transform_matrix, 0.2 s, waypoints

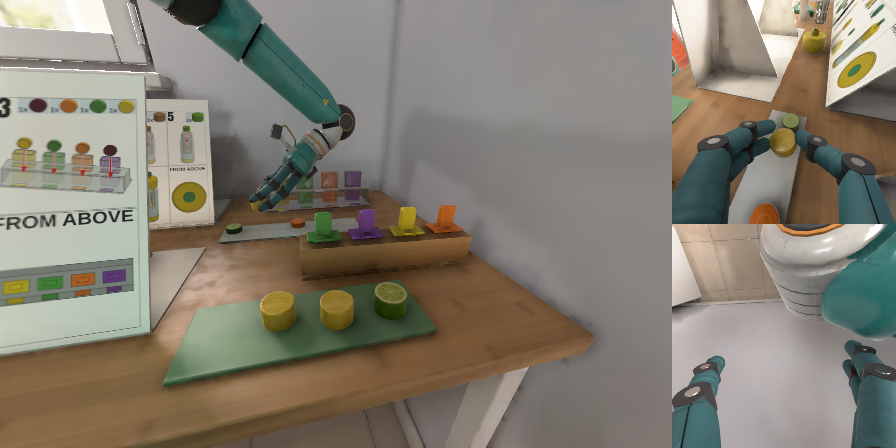R 132 -310 431, 20 -9 -97, 44 90 1, 126, tips 0 -75 146, 12 74 147, -12 74 147. L 308 516 72, -78 13 -61, 22 97 -7, 23, tips 0 20 145, 12 -17 145, -12 -22 146. Base. Head 52 24. Camera 157 72 212, 57 72 -41, 78 -62 0
right matrix: -0.874 0.441 0.205 0.132 0.432 0.897 -0.092 -0.310 -0.224 0.008 -0.974 0.431; gripper: 0.126; thumb: 0.000 -0.075 0.146; index: 0.012 0.074 0.147; middle: -0.012 0.074 0.147
left matrix: -0.582 0.217 -0.784 0.308 0.184 0.974 0.133 0.516 0.792 -0.067 -0.607 0.072; gripper: 0.023; thumb: 0.000 0.020 0.145; index: 0.012 -0.017 0.145; middle: -0.012 -0.022 0.146
base: 0.000 0.000 0.000
head: 0.900 0.418

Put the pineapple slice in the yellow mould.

left matrix: -0.836 -0.038 -0.548 0.327 -0.122 0.985 0.119 0.537 0.535 0.166 -0.828 0.116; gripper: 0.008; thumb: 0.000 0.018 0.144; index: 0.012 -0.017 0.146; middle: -0.012 -0.016 0.145
